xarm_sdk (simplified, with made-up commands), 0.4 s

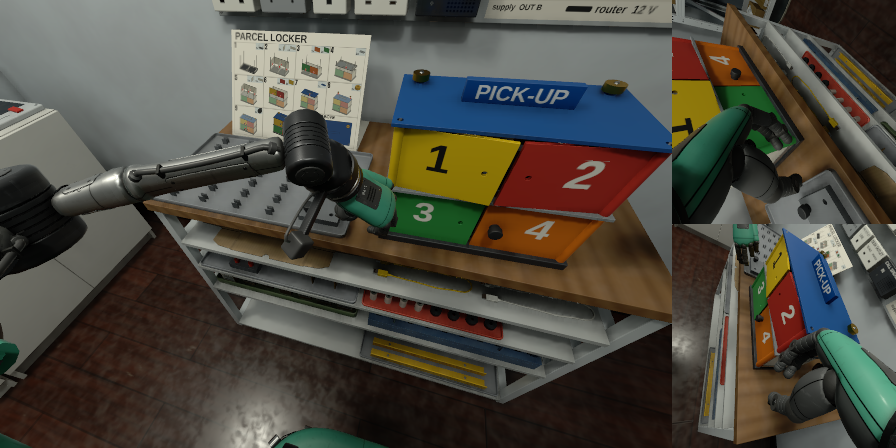R 452 -400 283, 0 1 -100, 50 87 1, 25, tips 15 27 125, 24 67 126, 6 67 125, -10 41 66, -21 39 60. L 475 85 114, 48 29 -83, -9 95 28, 38, tips 15 -20 125, 24 -73 125, 6 -73 125, -10 -40 66, -22 -39 59. Base. Head 15 40. Camera 142 23 479, 64 20 -74, 26 -96 -4
right.set_servo_cartesian([451.5, -399.9, 283.0, 179.6, 0.0, 149.9])
right.set_gripper_position(219)
right.move_thumb(15.0, 26.9, 124.7)
right.move_index(23.6, 66.8, 125.7)
right.move_middle(6.2, 66.6, 125.5)
right.move_ring(-9.9, 40.6, 66.2)
right.move_little(-21.4, 39.0, 60.0)
left.set_servo_cartesian([475.0, 85.4, 114.4, 161.1, 29.1, 176.2])
left.set_gripper_position(340)
left.move_thumb(14.9, -19.9, 124.7)
left.move_index(23.7, -73.3, 125.0)
left.move_middle(6.4, -73.3, 124.9)
left.move_ring(-9.9, -40.3, 66.0)
left.move_little(-21.6, -39.4, 59.2)
base.move(0.0, 0.0, 0.0)
head.move(15.4, 40.0)

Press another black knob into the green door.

right.set_servo_cartesian([451.7, -400.0, 282.9, 179.6, 0.0, 149.9])
right.set_gripper_position(218)
right.move_thumb(15.1, 27.9, 124.3)
right.move_index(23.6, 67.0, 125.7)
right.move_middle(6.2, 66.8, 125.6)
right.move_ring(-10.0, 40.5, 65.9)
right.move_little(-21.2, 38.9, 60.1)
left.set_servo_cartesian([532.6, 120.9, 107.0, 171.2, 18.0, 190.2])
left.set_gripper_position(341)
left.move_thumb(15.0, -19.9, 124.7)
left.move_index(23.7, -73.2, 125.0)
left.move_middle(6.4, -73.9, 125.1)
left.move_little(-21.4, -39.4, 59.3)
base.move(0.1, 0.0, 0.0)
